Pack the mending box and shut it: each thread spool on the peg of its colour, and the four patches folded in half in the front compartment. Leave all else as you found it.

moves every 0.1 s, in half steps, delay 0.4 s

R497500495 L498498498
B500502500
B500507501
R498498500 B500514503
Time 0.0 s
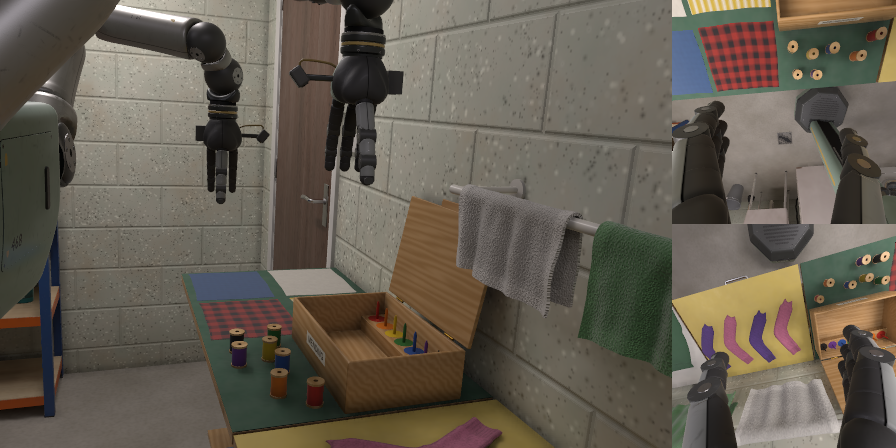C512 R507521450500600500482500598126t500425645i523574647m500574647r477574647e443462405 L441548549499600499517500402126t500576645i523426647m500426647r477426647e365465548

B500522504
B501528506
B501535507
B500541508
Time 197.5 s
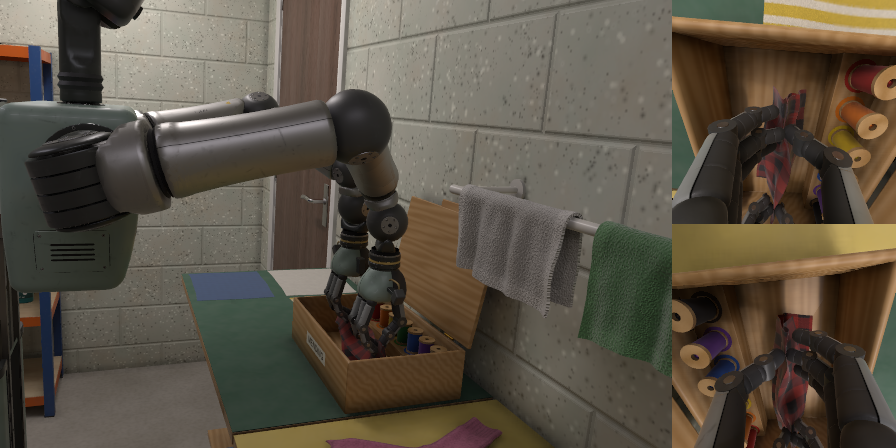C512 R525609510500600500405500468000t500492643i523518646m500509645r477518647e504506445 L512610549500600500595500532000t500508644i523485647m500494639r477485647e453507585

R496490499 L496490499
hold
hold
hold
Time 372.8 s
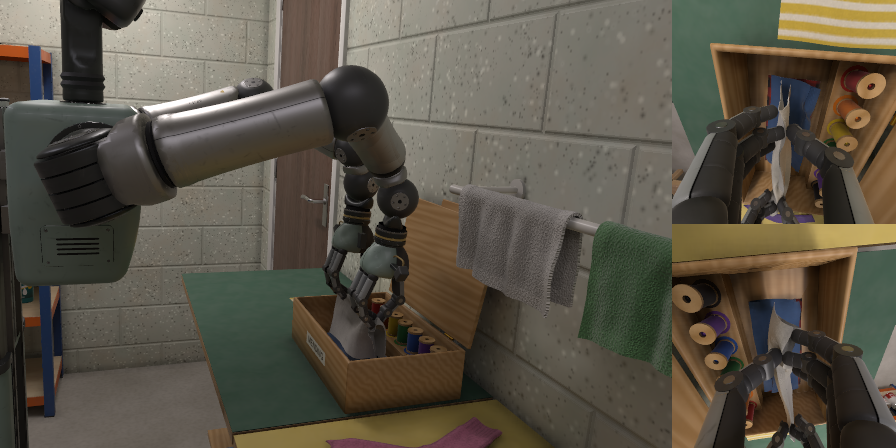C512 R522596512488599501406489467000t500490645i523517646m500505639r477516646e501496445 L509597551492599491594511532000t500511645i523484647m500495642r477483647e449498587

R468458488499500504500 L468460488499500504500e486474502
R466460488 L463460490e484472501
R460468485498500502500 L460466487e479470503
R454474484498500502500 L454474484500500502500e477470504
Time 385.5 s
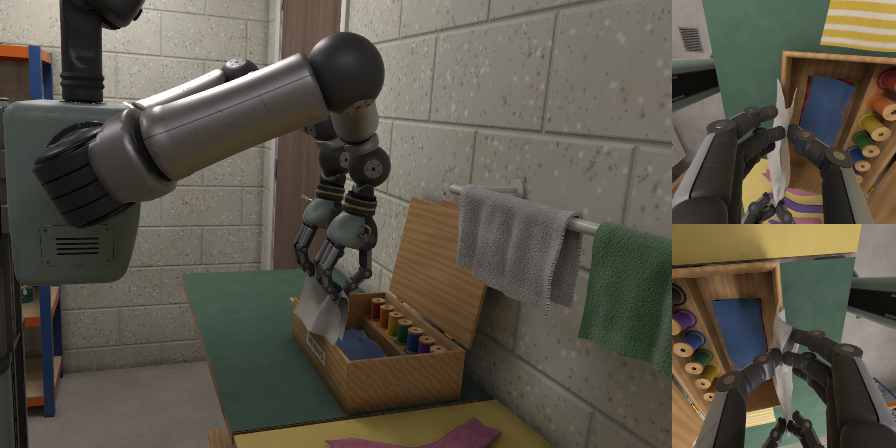C512 R505584506484599500407485467000t500490645i523517646m500505639r477516646e499490436 L493586546487599490594516531000t500511645i523484647m500495642r477483647e441489592

R506498503 L498502500
R508498503 L496504499
R506502501 L496506499502500500500
R502508500 L496506499
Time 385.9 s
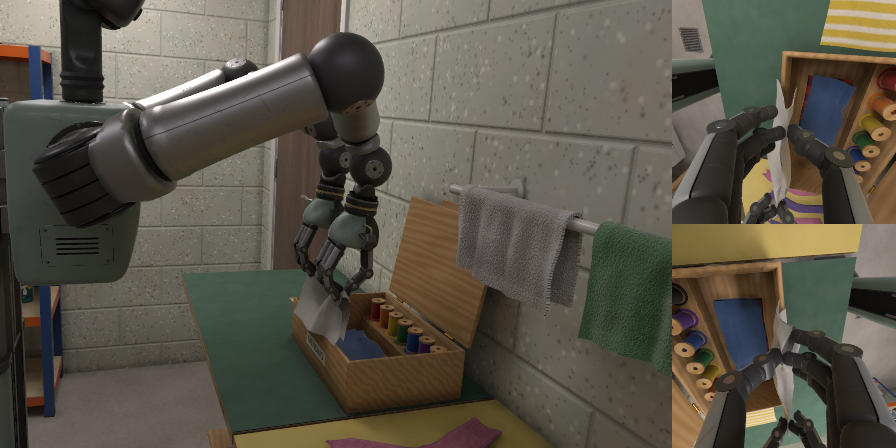C512 R506584507484599500407485467000t500490645i523517646m500505639r477516646e499490437 L493587546487599490594516531000t500511645i523484647m500495642r477483647e441489592

R498508500 L496506497
R498506500 L498506498
R498504500 L498504500
hold
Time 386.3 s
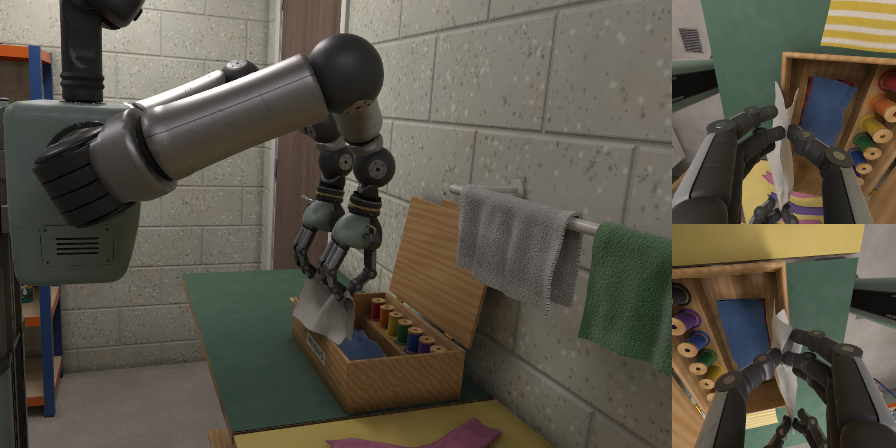C512 R508585507484599500407484467000t500490645i523517646m500505639r477516646e500491438 L492588546487599490594516531000t500511645i523484647m500495642r477483647e442490591

hold
hold
hold
hold
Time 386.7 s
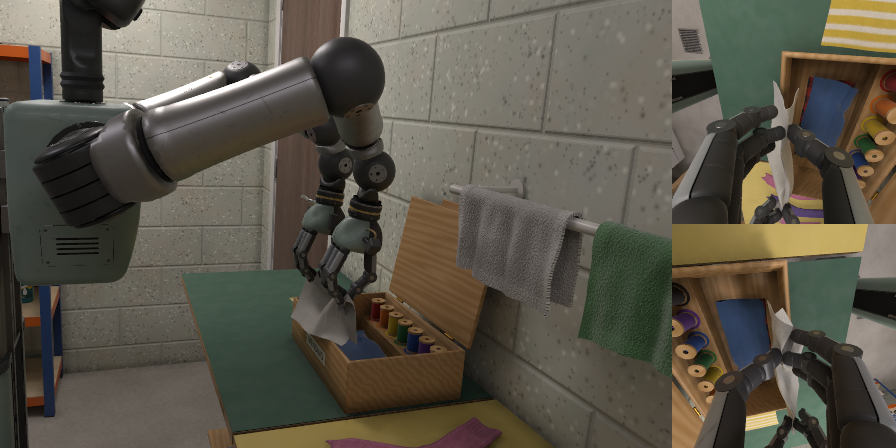C512 R508586507484599500407485467000t500490645i523517646m500505639r477516646e500492438 L492589546487599490594516531000t500511645i523484647m500495642r477483647e442491592

R496498497
R494498497 L496500499
R492498497
R489498496 L496500497
R487498494 L494500497
R485498493 L492500497
R485498493 L492500497500498498500
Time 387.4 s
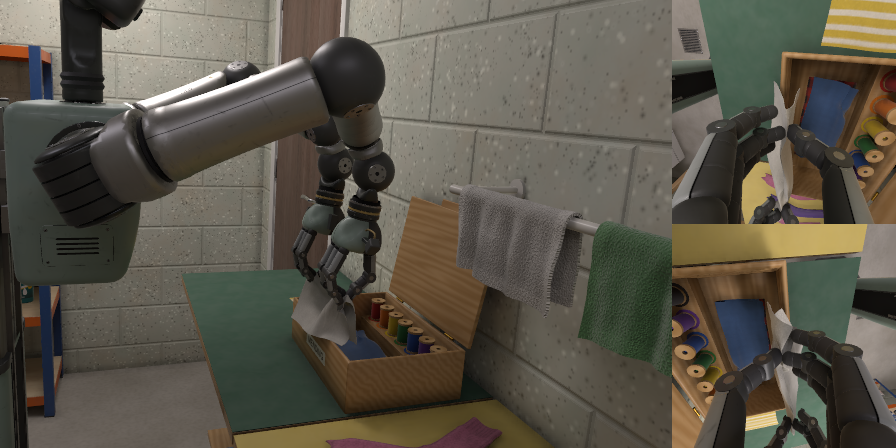C512 R507586507484599500407485467000t500490645i523517646m500505639r477516646e500492438 L492589546487599490594516531000t500511645i523484647m500495642r477483647e442491592

R485500495e498496500 L492502497
R487500496 Le500498498
R489500496500500502500 L496500499
R490500496
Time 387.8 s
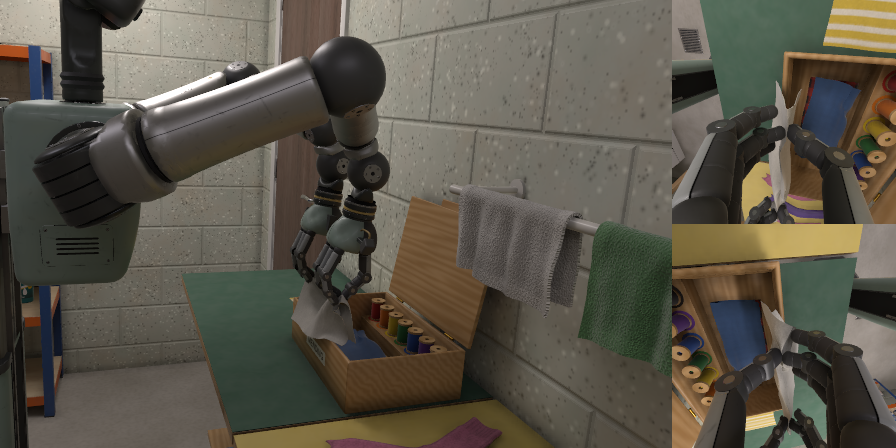C512 R504586506484599500407485467000t500490645i523517646m500505639r477516646e500492436 L491590545487599490594515532000t500511645i523484647m500495642r477483647e442491592

hold
hold
hold
R496502499500500498500 L496500499
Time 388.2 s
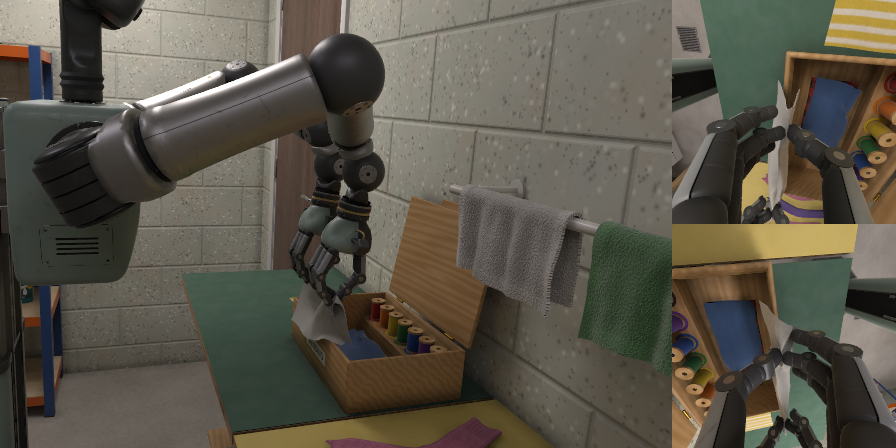C512 R502587505483599500407484467000t500490645i523517646m500505639r477516646e500491435 L491590545488599490594515532000t500511645i523484647m500495642r477483647e441490592

R496504499 L496502499
R496506499500500498500 L496506499
R494510499501500496500 L498508500498502500500
R494514497503500496500 L498510500
R494516497503500496500 L496512499500500502500
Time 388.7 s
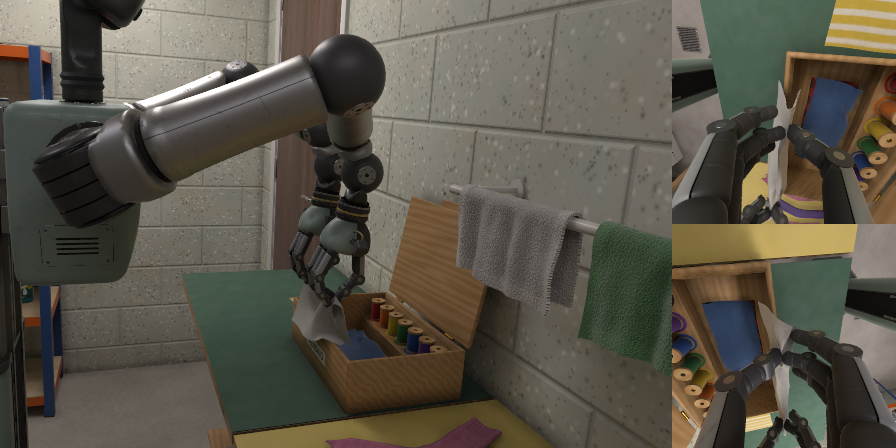C512 R502587505484599500407484467000t500490645i523517646m500505639r477516646e500491435 L491590545487599490594515532000t500511645i523484647m500495642r477483647e441491593

R496516497501500496500 L496516499
R498518500 L498516498
R498518502 L498514500
R500516502 L498512500
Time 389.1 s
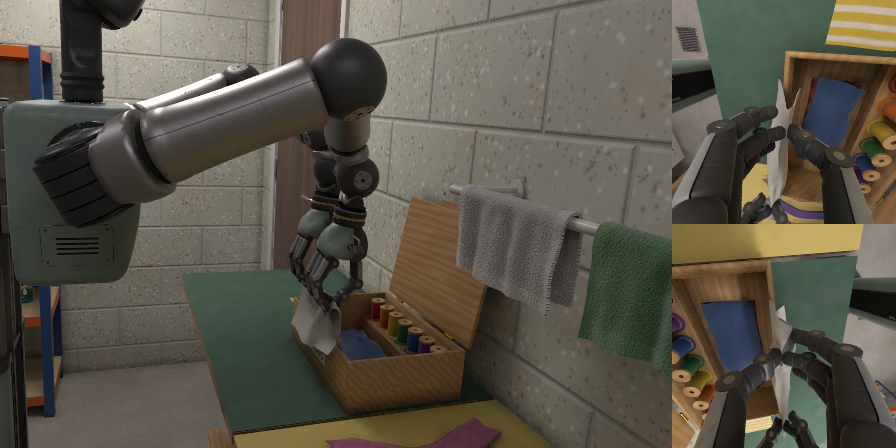C512 R501590505486599501406487467000t500490645i523517646m500505639r477516646e501493434 L490593545487599490594516531000t500511645i523484647m500495642r477483647e442492593

R500514500 L498510500
R498512498 L496508499
R498508498 L496506497
R498504500 L498504498
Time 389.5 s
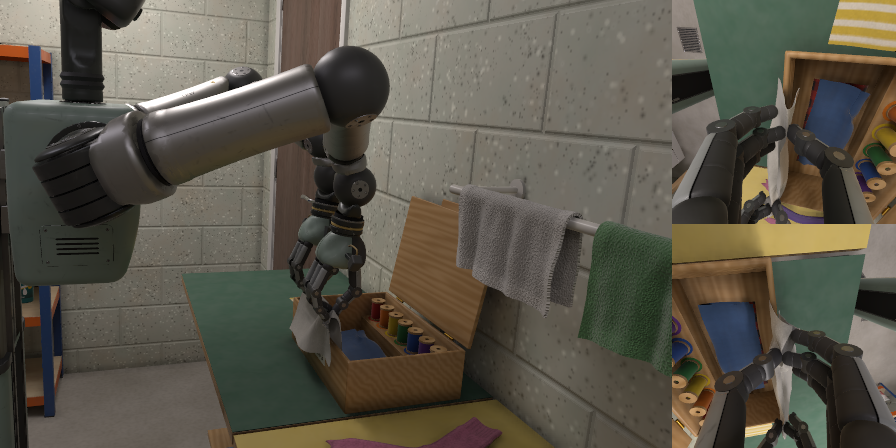C512 R502594505487599501406488467000t500490645i523517646m500505639r477516646e501495435 L490596545486599490594516531000t500511645i523484647m500495642r477483647e443494593

R498502500
hold
hold
hold
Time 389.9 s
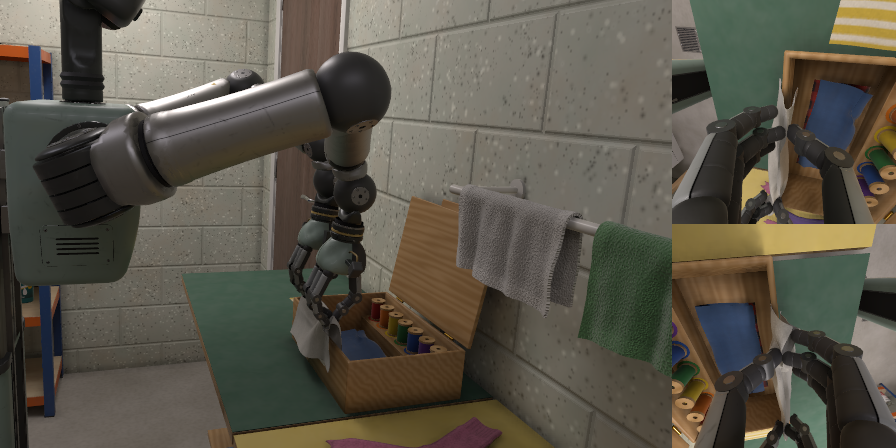C512 R502596505487599501406488467000t500490645i523517646m500505639r477516646e502496436 L490598545487599490594516531000t500511645i523484647m500495642r477483647e444495593

R498500500 L496500499
R500502500500500498500 L496502499500500498500
R500506500 L498504500503500496500
R500510500500500498500 L498506500503500496500
R502512500501500496500 L498510500503500494500
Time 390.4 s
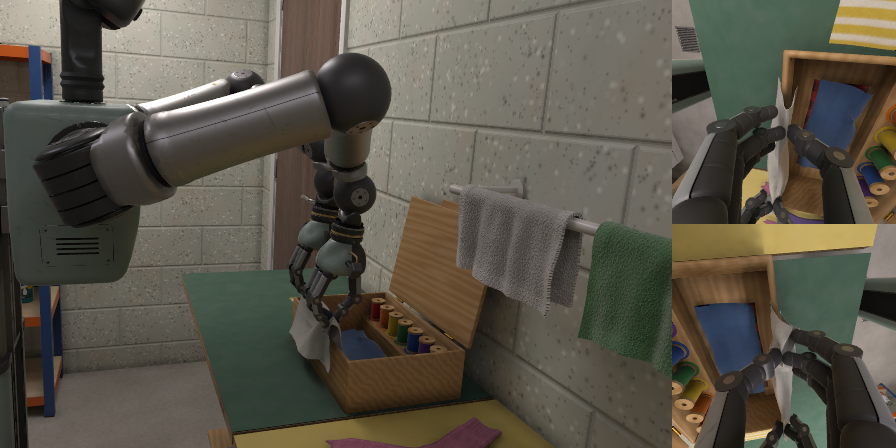C512 R502597505487599501406488467000t500490645i523517646m500505639r477516646e502496436 L490598545487599490594516531000t500511645i523484647m500495642r477483647e444495593

R504514501501500494500 L498512500505500495500
R502516502499500494500 L498514500505500493500
R500516502499500496500 L498514498505500493500
R500514500499500496500 L498512500505500495500
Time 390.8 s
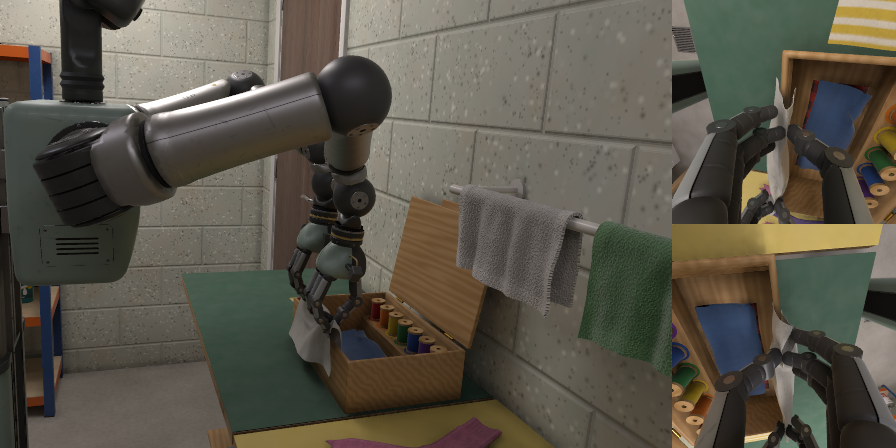C512 R502599505489599501406490467000t500490645i523517646m500505639r477516646e502497436 L490600545489599491594513532000t500511645i523484647m500495642r477483647e444496593

R500510500501500496500 L496510499505500495500
R500508500501500496500 L496508497
R498504500 L498504498
R498502500 L498502500500500498500
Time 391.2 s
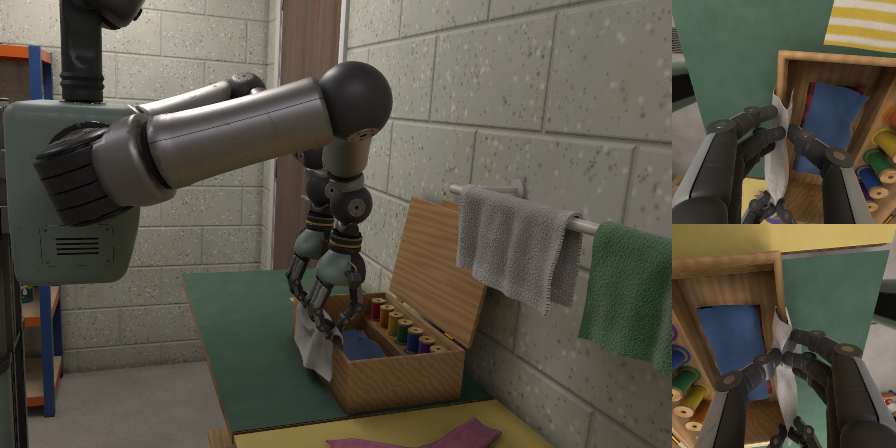C512 R503603506493600500406493467000t500490645i523517646m500505639r477516646e503499438 L490603545494600495594508532000t500511645i523484647m500495642r477483647e444497593

hold
L498498500
hold
hold
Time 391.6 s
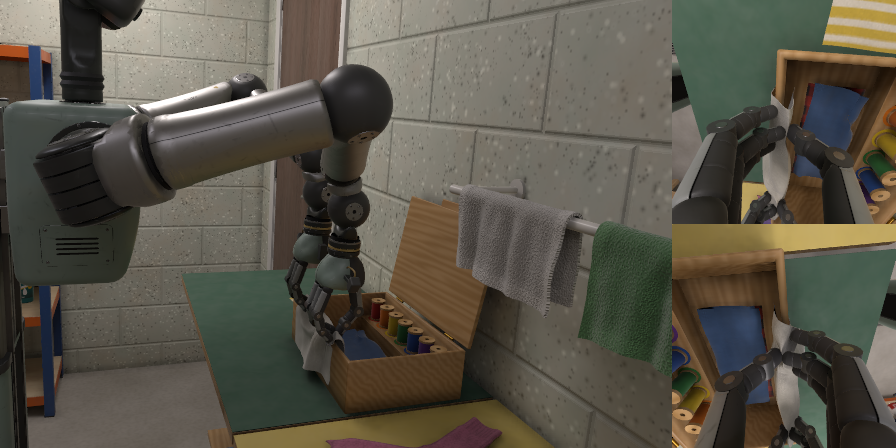C512 R503604506494600500406495467000t500490645i523517646m500505639r477516646e503500438 L490605545496600497595505532000t500511645i523484647m500495642r477483647e445497593

hold
Rt500501499i500497500m500496500r500497500 Lt500498499i500503500m500504499r500503500
Rt500490500i500501500m500512508r500501500 Lt500507500i500500499m500487506r500501500
R498498498500500498500t500485499i500504500m500520509r500505500 L496498499t500512499i500496500m500481506r500497500
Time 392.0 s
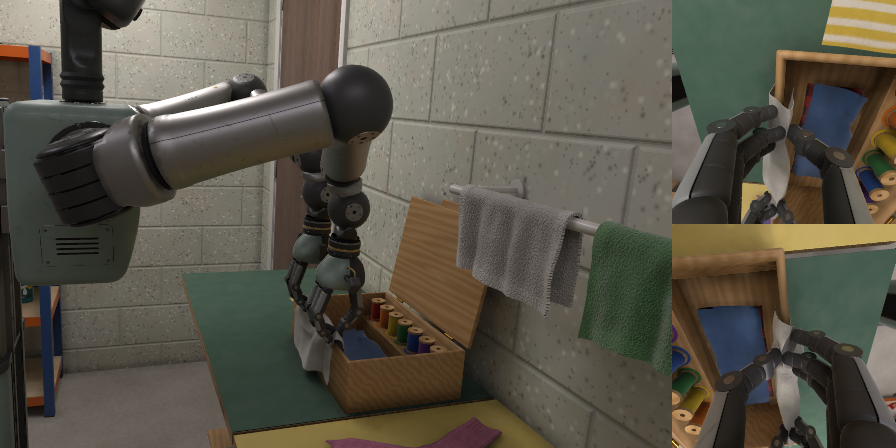C512 R504604506494600500406495467000t500490645i523517646m500505639r477516646e503500438 L490605545496600497595505532000t500511645i523484647m500495642r477483647e445497593

R500498498t500482499i500508500m500524507r500509500 Lt500516499i500492500m500478505r500492500
R500498500501502496500t500488500i500509500m500514502r500509500 L496498497500500498500i500490501m500487501r500490500
Rt500494500m500505499 L494496497503500496500t500508500i500492500m500495499
R496498499499500496500m500500499 L492496497503500496500t500503500
R494498497499500496500m500499499 L494498497503500496500i500498500
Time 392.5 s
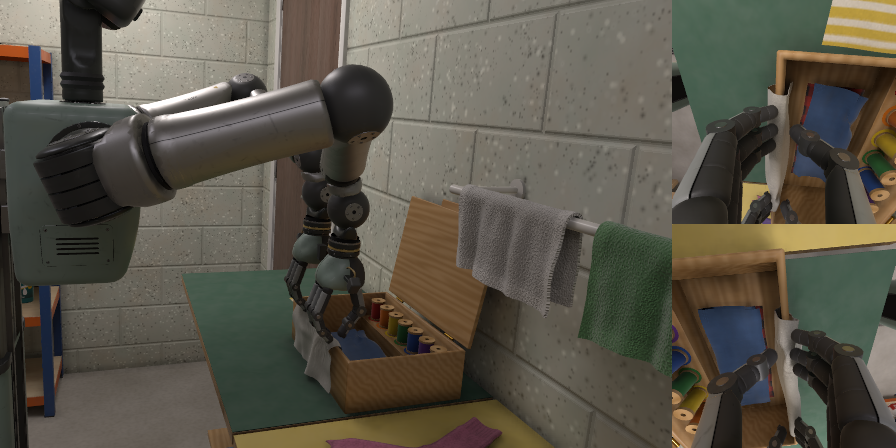C512 R504604506495600501406495467026t500478644i523519646m500522647r477520646e503500438 L490605545496600497595505532024t500520645i523482647m500479647r477482647e445497593

R494498497499500496500 L494498497503500496500
R494498497501500496500 L494498497502500498500
R494498499 L496498499502500498500
R496498499500500498500 L496498499
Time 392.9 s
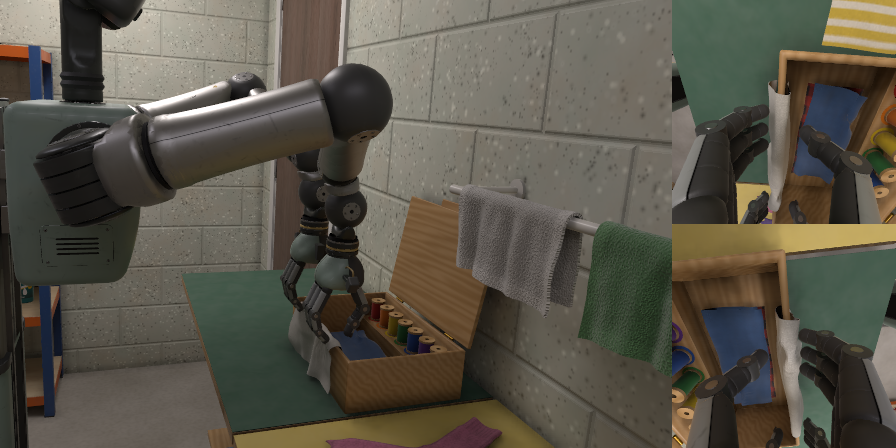C512 R504604506498600500405498468037t500472645i523526646m500527647r477526646e503499439 L489604544498600498595502532036t500527645i523474647m500474646r477474647e444497593

R496498499
hold
hold
hold
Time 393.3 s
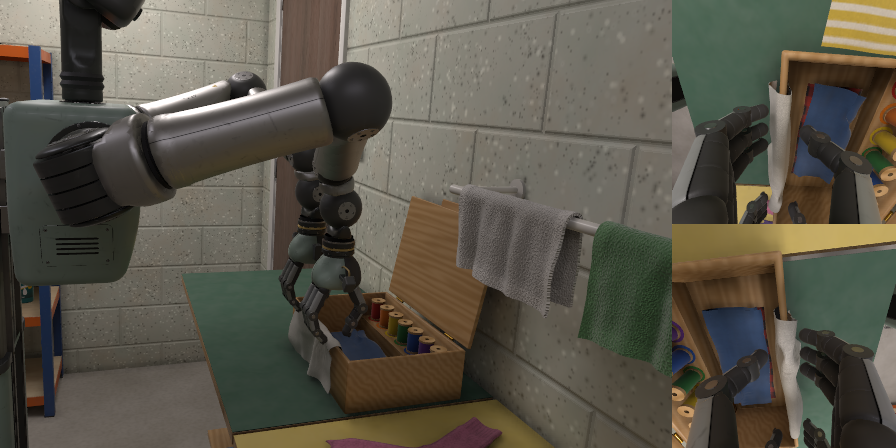C512 R503604505500600500405500468036t500472645i523526646m500526646r477526646e503499439 L489604544500600500595501532036t500527645i523474647m500474646r477474647e444496593

R498498498500500498500t500497500i500503500m500503500r500503500 L498500498503500496500t500503500i500497500m500497500r500497500
R496500497501500496500 L498500498503500492500
R496502499501500494500 L496502497504500490500e498494498
R494504499503500494500e497494504 L494504499504500487500
R494504499503500492500e500498500 L494506497507500481500
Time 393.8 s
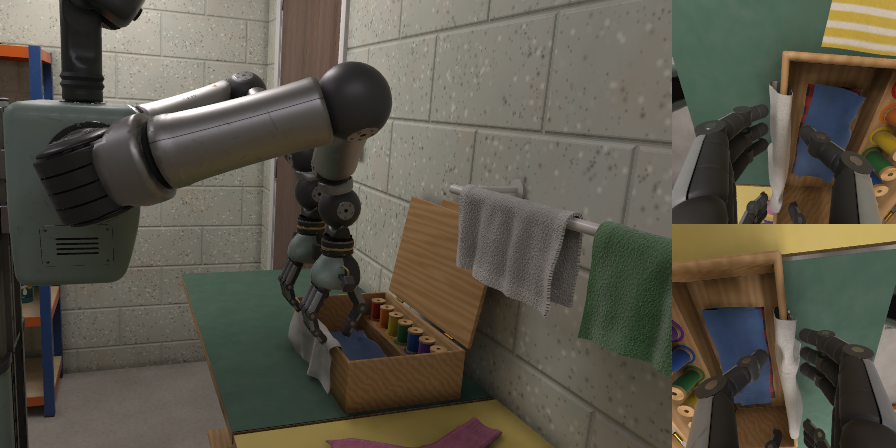C512 R503604505500600500405500468036t500472645i523526646m500526646r477526646e503499439 L489604544500600500595500532036t500527645i523474647m500474646r477474647e444496593

R494504497504500490500e500500500 L494508497508500479500
R494508497504500489500 L494510497508500477500
R494510497504500487500 L496510497508500477500
R494512499504500489500 L494514497508500477500
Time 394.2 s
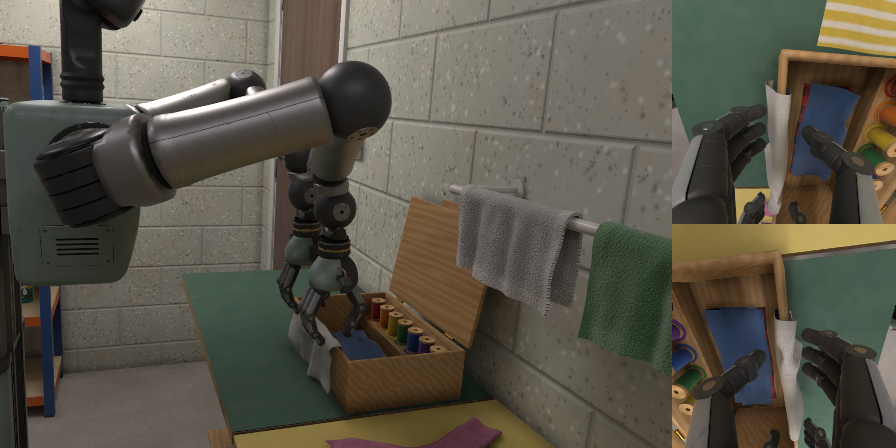C512 R502605505504600501405504468042t500470645i523529647m500529647r477529647e502498439 L489605544509600503594491532041t500530645i523471647m500471646r477471647e444495593

R494512499504500490500 L494516497508500477500
R496510499504500490500 L494516499508500479500
R496508497503500492500 L496512499507500485500
R496506497501500494500 L496508497504500489500
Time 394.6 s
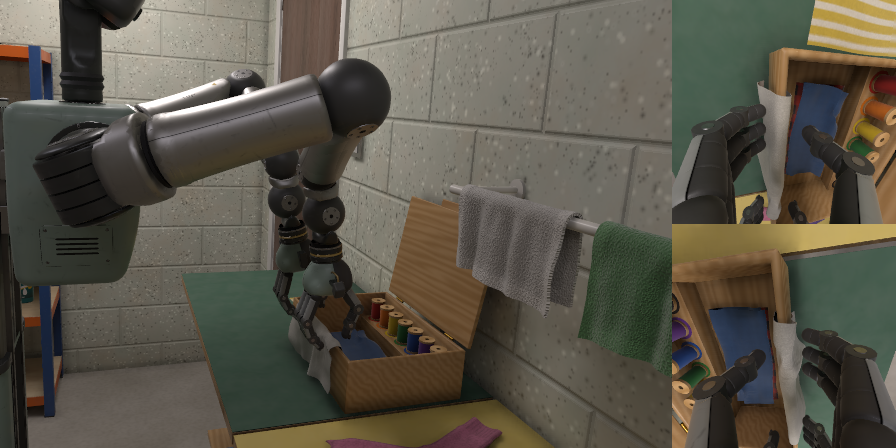C512 R502607505513599504406514468042t500469645i523529647m500529647r477529647e503498439 L488607543525596509591473531042t500530645i523471647m500471646r477471647e445496592

R496504499 L496504497503500492500
R498502500500500498500
L498498500500500498500
R498498500
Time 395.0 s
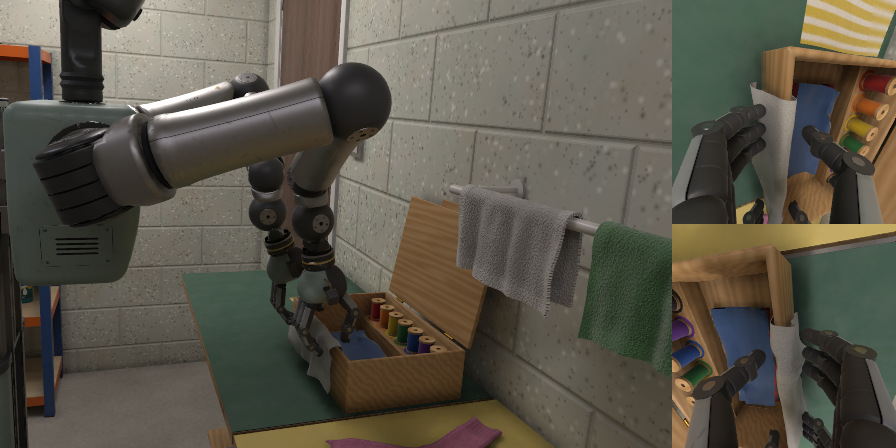C512 R501609505519598506407520468042t500469645i523529647m500529647r477529647e503499440 L488611543538592513587460530042t500530645i523471647m500471646r477471647e447498589

L498498500
hold
hold
Rt500503500i500497500m500497500r500497500 Lt500497500i500504500m500503500r500504500
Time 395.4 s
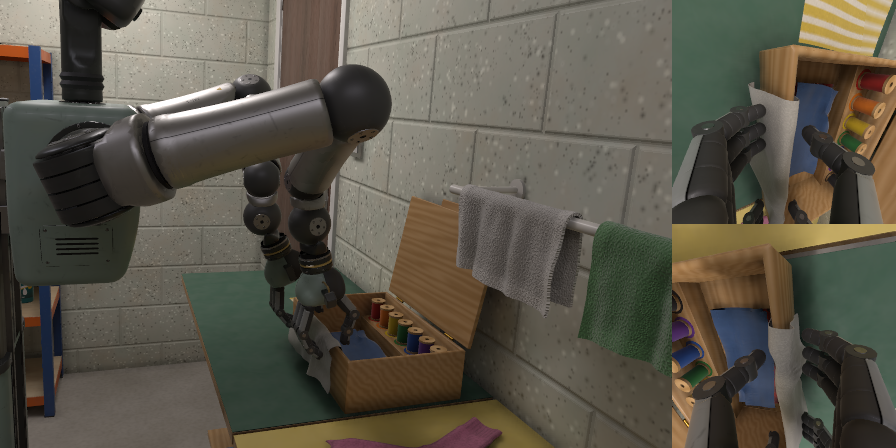C512 R501610505520598507407521468042t500469645i523529647m500529647r477529647e503500440 L488611543540590514586457529042t500530645i523471647m500471646r477471647e448498589

Rt500504500i500495500m500495500r500495500 Lt500495500i500506500m500505500r500506500
Rt500504500
Rt500504500i500495500m500495500r500495500 Lt500495500i500506500m500505500r500506500
Rt500504500i500495500m500495500r500495500 Lt500496500i500506500m500505500r500506500
Rt500504500i500495500m500495500r500495500 Lt500496500i500506500m500505500r500506500
Rt500504500i500495500m500495500r500495500 Lt500496500i500506499m500505500r500506499
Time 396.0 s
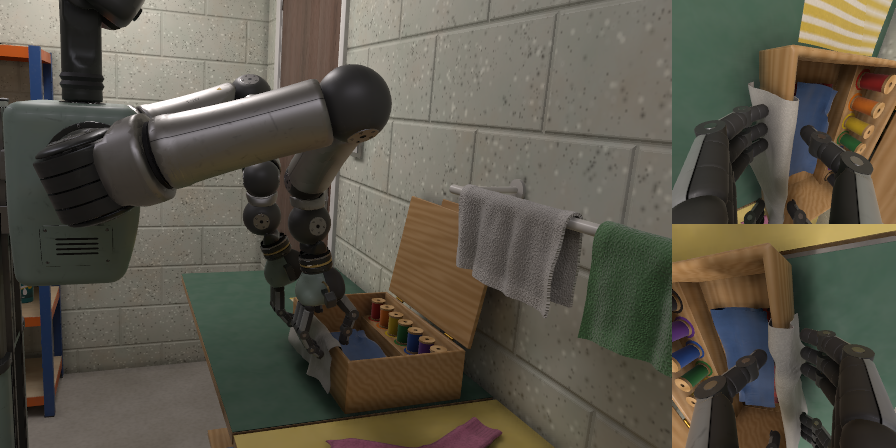C512 R501610505520598507407521468035t500472645i523525646m500525647r477525646e503499440 L488611543540590514586457529034t500527645i523476647m500475646r477476647e448498589

Rt500504500i500495500m500495500r500495500 Lt500496500i500506499m500505500r500506499
Rt500504500i500495500m500495500r500495500 Lt500496500i500505500m500505500r500506500
Rt500504500i500495500m500495500r500495500 Lt500496500i500505500m500505500
Rt500504500i500495500m500495500r500495500 Lt500496500i500505500m500505500r500506500
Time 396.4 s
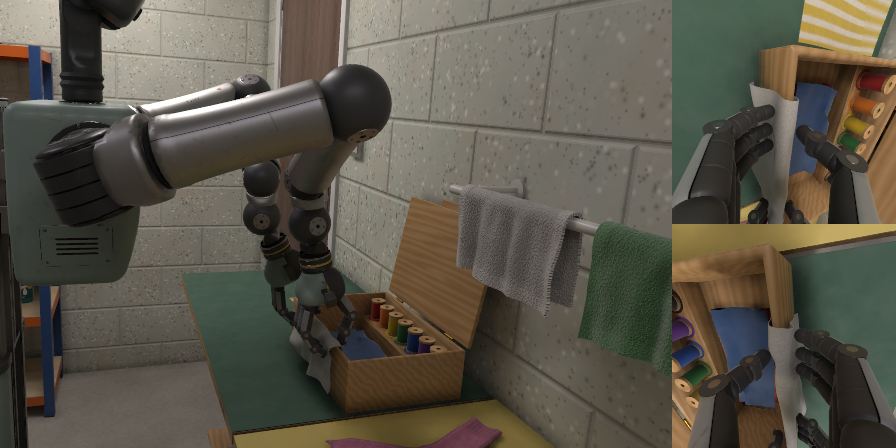C512 R501610505520598507407521468025t500477644i523519646m500520647r477519647e503499440 L488611543540590514586457529025t500522645i523482647m500480646r477483647e448498589

Rt500504500i500495500m500495500r500495500 Lt500496500i500506499m500505500r500507499
Rt500504500i500495500m500495500r500495500 Lt500496500i500507499m500506500r500508499
Rt500504500i500495500m500495500r500495500 Lt500496500i500507499m500506499r500505499
Rt500504501i500495500m500495500r500494500 Lt500495500i500507499m500507499r500503499
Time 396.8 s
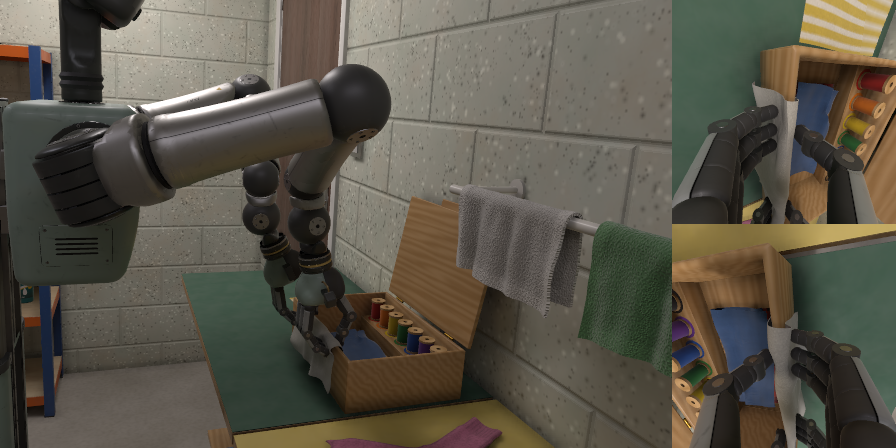C512 R501610505520598507407521468015t500481644i523514647m500514647r477514647e503499440 L487611543540591514586457529015t500518645i523485647m500485647r477486648e448498589

Rt500505500i500494499m500494499r500494499 Lt500498499i500504498m500503498r500505498
Rt500501499i500494499m500493499r500493499 Lt500494498i500506498m500506498r500507498
Rt500501499i500493499m500493499r500497499 Lt500493497i500507497r500508497
Ri500493499m500498499
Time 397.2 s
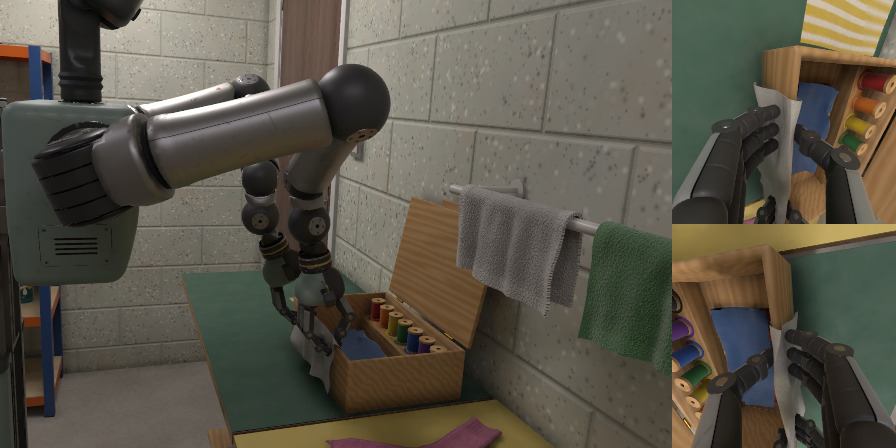C512 R501610505520598507407521468010t500483645i523510647m500510647r477511648e503499440 L487611543540591514586458529012t500517646i523486648m500487648r477487648e448498589

Rt500503499i500497499m500497499r500496499
Rt500507498i500496498m500495498r500495498
Rt500509497i500495497m500494498r500494498
hold
hold
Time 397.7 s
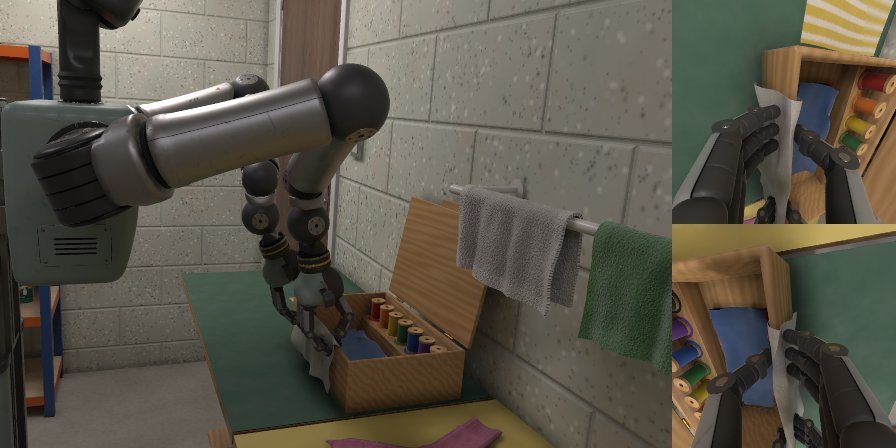C512 R501610505520598506407521468010t500481646i523508648m500509648r477509648e503499440 L487611543540591514586458529012t500516645i523487648m500487647r477488648e448498589

hold
hold
hold
hold
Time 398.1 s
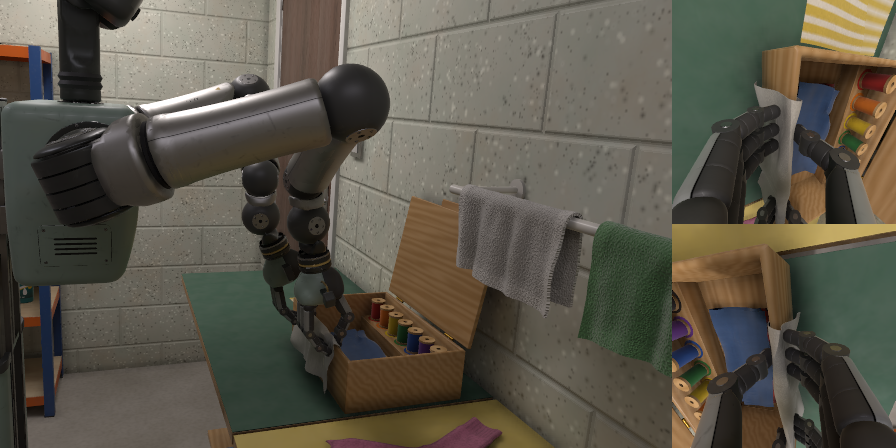C512 R501610505520598506407521468009t500482646i523508647m500508648r477509648e503500440 L487611543540591514586458529012t500516645i523487648m500487647r477488648e448498589

R504500501500500500500 L506498503500500500500
L506498503499500504500
R502498500500500502500 L506496503497498508500
R500498500499500504500 L504496501496498511500m500506498
R500498500497500504500 L504494501496500513500
R500498500497500504500 L502492500493500515500r500507498
R500498500497500506500 L502492500493500517500
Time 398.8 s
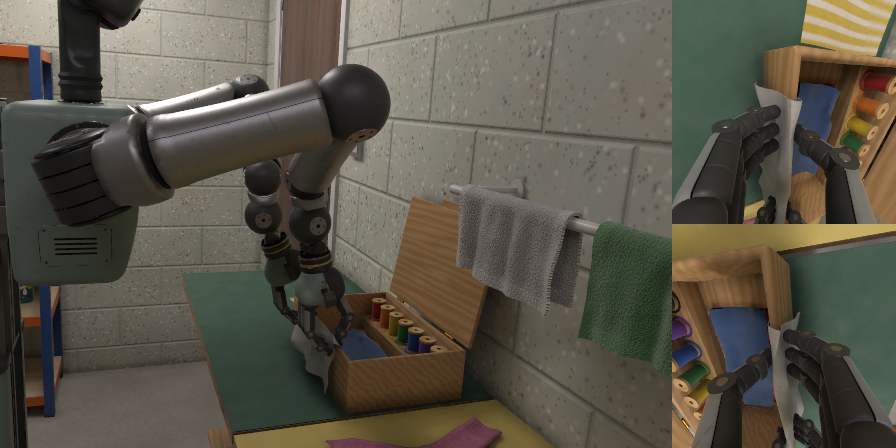C512 R501609505518598506407520468009t500482646i523508647m500508648r477509648e503500440 L487611543536592513587462530011t500516645i523487647m500487647r477488648e447498590

R500496500499500506500 L502492500493500519500
R500496500499500508500 L502492500493500519500e495494505
R498496500496500511500 L502492500493500519500
R498494500496500511500 L502492500493500517500
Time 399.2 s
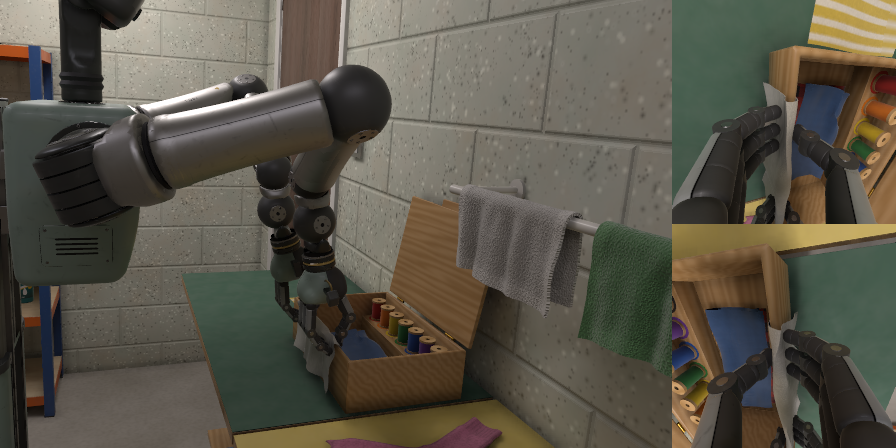C512 R501609505515599505407515468009t500482646i523508647m500508648r477509648e503500440 L488610543525596509591473531010t500516645i523489647m500489647r477489648e445498592

R498494498496500510500 L500492500493498515500
R498492498497500508500 L500490500496498511500
R498490498497500506500 L498490500499500508500
R498490500499500504500 L498488498497500506500
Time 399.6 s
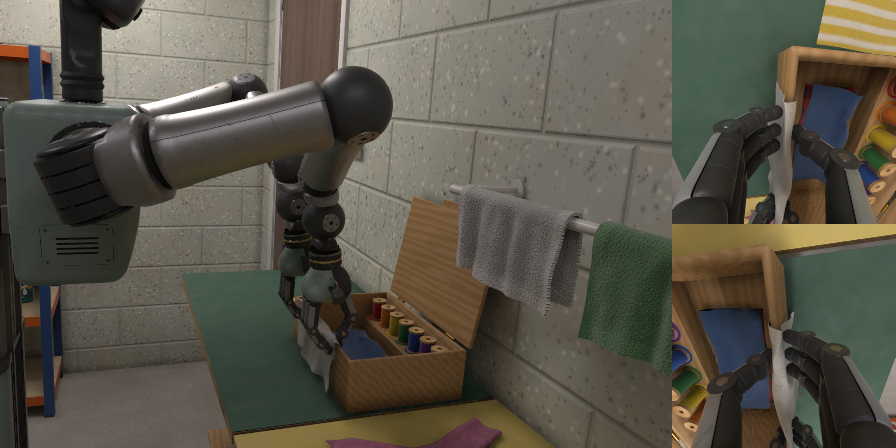C512 R501609505507600502406508467008t500482646i523507647m500508648r477508648e503500439 L488610544511599504594489532009t500516645i523489647m500489647r477490647e445497593

R496490499499500504500 L498488498497500506500
R496488499499500504500 L498490500497500506500
R498488498 L498490500499500506500
R498488498500500502500 L498490500499500504500
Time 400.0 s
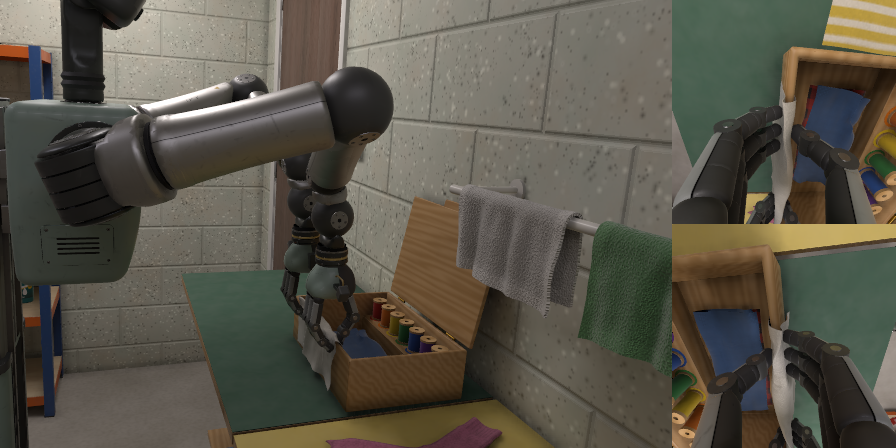C512 R502608505502600501406502467008t500481646i523507647m500507647r477508648e503500439 L488608544504600501594496533008t500516645i523490646m500490647r477490647e445497593

R498488498 L496490499
R498488500500500502500 L498490500498500500500
R500490500 L498490500498500502500
R500494500502500502500r500497499 L500492500i500501500
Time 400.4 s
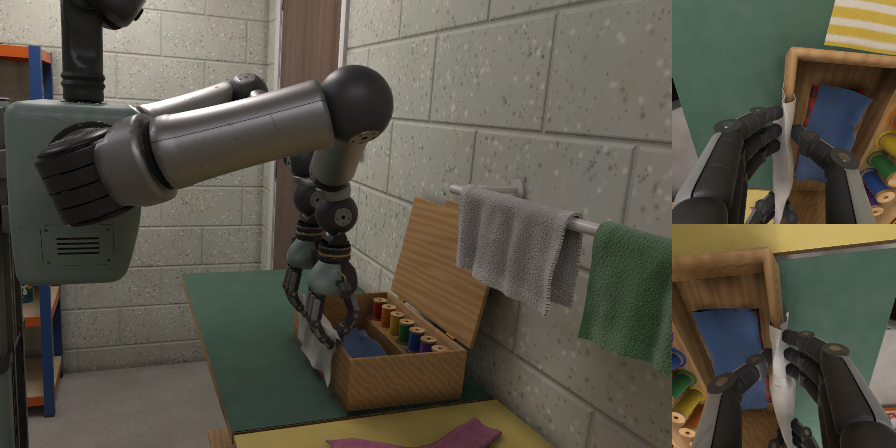C512 R502606505500600500406500467008t500481646i523507647m500507647r477507648e503499439 L489607544500600500594500533008t500516645i523490646m500490647r477490647e445497592

R498492500502500502500i500498500 L500492500498500502500
R498492498m500497499
R498494500500500502500 L498494500r500501500
R498494500 L498494500
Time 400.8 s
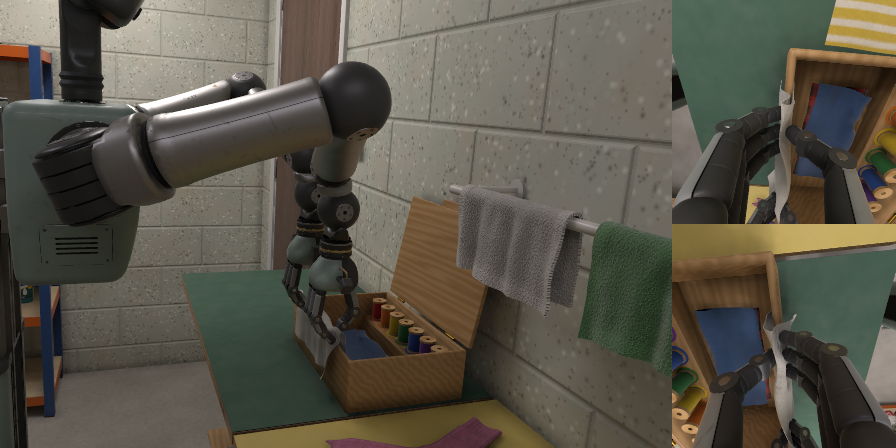C512 R502604505498600501406498467000t500487644i523503646m500505647r477504646e503499438 L488605544499600499594502533001t500511643i523493645m500492646r477494646e444496593

Rt500504499m500496499
hold
Lm500502500
Ri500499500r500499500
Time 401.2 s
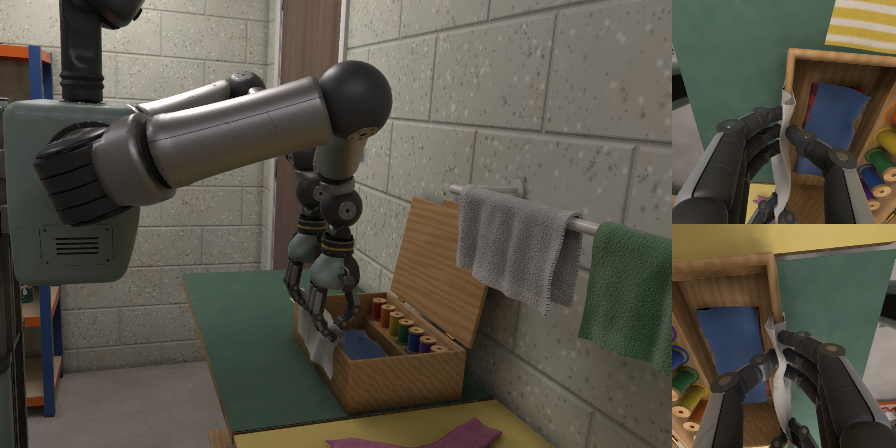C512 R502603505497600501406497467000t500487644i523502646m500505647r477503646e503498438 L489604544498600498594502533001t500511643i523493645m500492646r477495646e444496593

Lt500498500
hold
Rm500495498 Li500501500
Lr500501500
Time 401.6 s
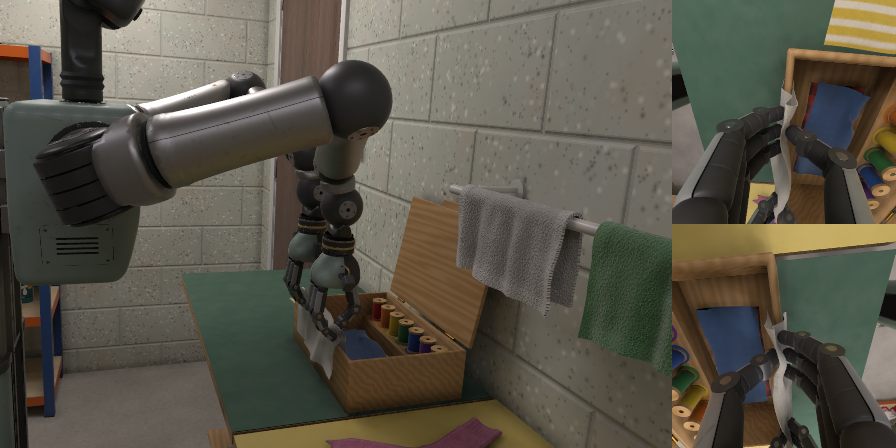C512 R502603505497600501406497467000t500488644i523502646m500505647r477502646e503498437 L489604544498600498594502533000t500511643i523493645m500493646r477495646e444496593

Lt500498499
Li500501500
Lm500503499r500501500
hold
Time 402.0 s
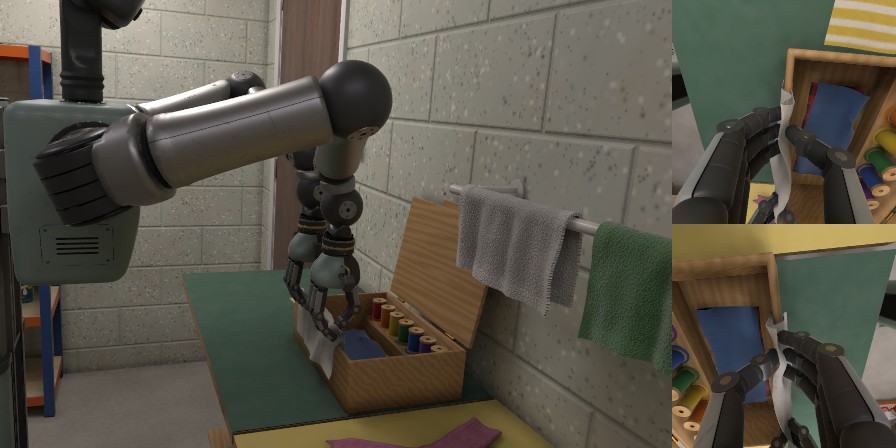C512 R502603505497600501406497467000t500487644i523502646m500505647r477502646e503498437 L489604544498600498594502533000t500510644i523494646m500492646r477495646e444496593

hold
R498494500 L498492500500500502500t500497499
R498488500500500502500 L496488499
R498480498 L496482499498500502500
R496474497499500504500 L496476497497500504500
R496466499499500506500 L496468497497500506500
R498460500501500506500 L496462499497500506500
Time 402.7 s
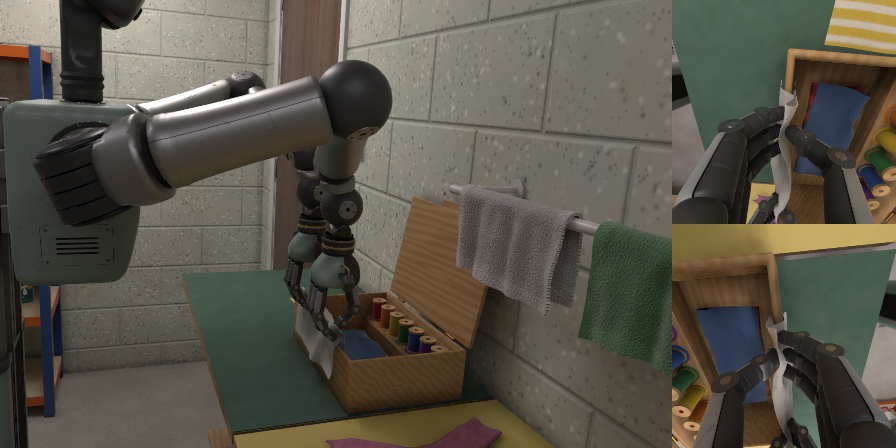C512 R502603505496600501406497467000t500487644i523502646m500505647r477502646e503498437 L489603544497600498594503533000t500510644i523495646m500493646r477496646e444495593

R498460498501500506500 L496460499495500505500
R496462497499500506500 L496460499495502505500
R496460497499500506500e490478498 L496460499497502506500
R496458497499500506500 L496460499497500506500
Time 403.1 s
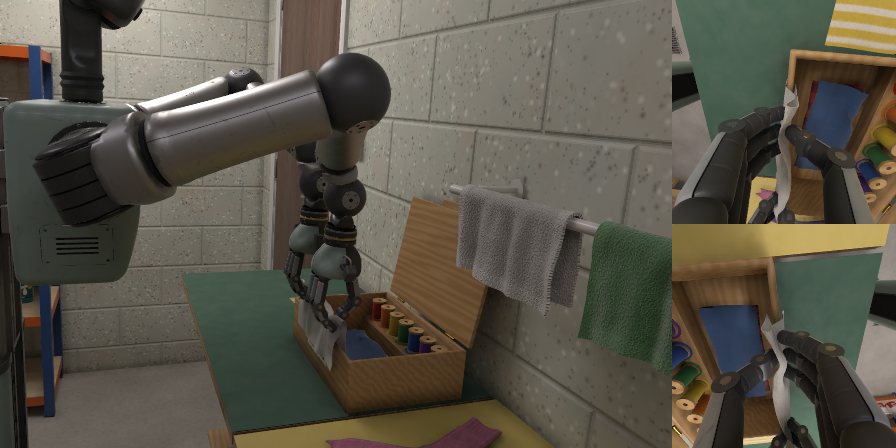C512 R502597505493600500406494467000t500488644i523502646m500505647r477502646e501495435 L488597543494600496594507533000t500510644i523495646m500493646r477496646e442493593

R490462496499500508500 L490464496495500505500e493482495
R485468495499500508500 L485468493495500507500
R477484492499500508500 L475482492497500508500
R471504489499500508500 L471502491497500508500
